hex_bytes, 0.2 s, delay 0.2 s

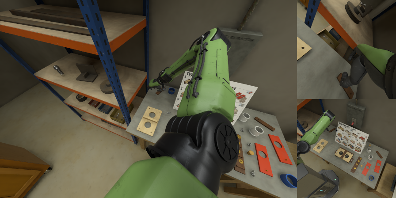R 53 602 567, 18 96 19, -92 9 39, 27, tips 16 18 107, 16 76 107, 7 44 74, -10 40 66. Base. Head -49 52. Camera 684, 0 78 62, 100 0 0

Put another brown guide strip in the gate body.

6A87D082D8087B9956B5F800800800800800800800800800800800800800800800800800
